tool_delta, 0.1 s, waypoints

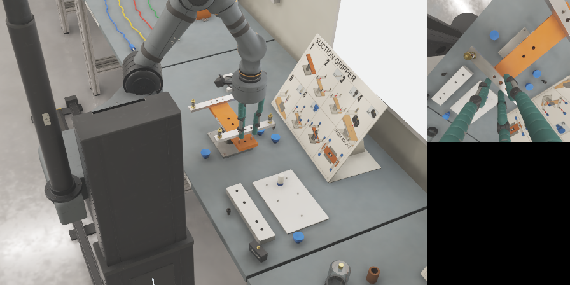R 104 1130 1295, -1 100 0, -41 -1 91, 36. Base. Camera 1273, 0 67 74, 100 0 0

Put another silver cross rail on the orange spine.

R500496517501500500465
